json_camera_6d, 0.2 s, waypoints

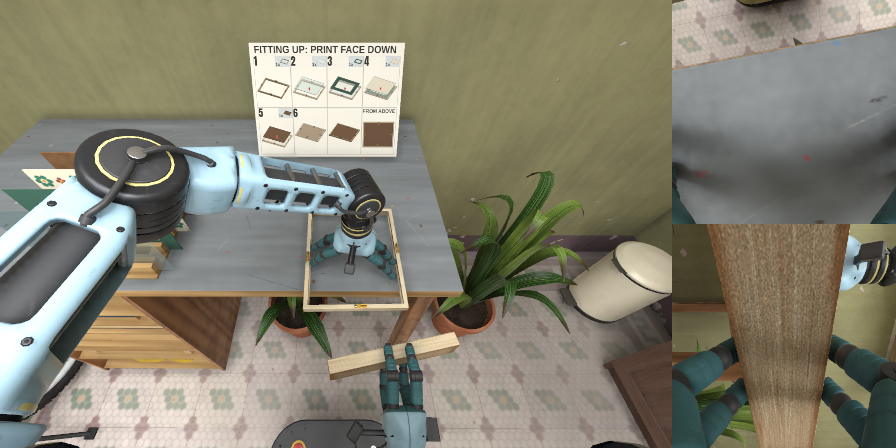R 109 241 524, 1 -78 62, 0 -62 -79, 47, tips 18 -32 131, 19 32 131, -19 32 131, -19 -32 131. L 37 90 652, -1 62 78, -98 -15 11, 112, tips 18 85 120, 19 -89 117, -19 -87 119, -19 92 114. Base. Head 0 51. Camera 1429, 0 -62 -78
{"right": {"position": [0.109, 0.241, 0.524], "rotation": [-1.000, -0.006, 0.007, -0.002, -0.619, -0.785], "gripper": 0.047, "thumb": [0.018, -0.032, 0.131], "index": [0.019, 0.032, 0.131], "middle": [-0.019, 0.032, 0.131], "ring": [-0.019, -0.032, 0.131]}, "left": {"position": [0.037, 0.090, 0.652], "rotation": [-0.189, 0.766, -0.614, -0.982, -0.155, 0.109], "gripper": 0.112, "thumb": [0.018, 0.085, 0.120], "index": [0.019, -0.089, 0.117], "middle": [-0.019, -0.087, 0.119], "ring": [-0.019, 0.092, 0.114]}, "base": [0.000, 0.000, 0.000], "head": [-0.002, 0.898]}

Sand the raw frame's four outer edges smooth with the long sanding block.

{"right": {"position": [0.109, 0.241, 0.524], "rotation": [-1.000, -0.006, 0.007, -0.002, -0.620, -0.785], "gripper": 0.032, "thumb": [0.018, -0.009, 0.125], "index": [0.020, -0.003, 0.118], "middle": [-0.018, -0.003, 0.119], "ring": [-0.018, 0.003, 0.118]}, "left": {"position": [0.037, 0.087, 0.650], "rotation": [-0.042, 0.780, -0.625, -0.999, -0.034, 0.024], "gripper": 0.112, "thumb": [0.018, 0.081, 0.122], "index": [0.019, -0.083, 0.120], "middle": [-0.019, -0.080, 0.123], "ring": [-0.019, 0.081, 0.122]}, "base": [0.000, 0.000, 0.000], "head": [-0.004, 0.896]}
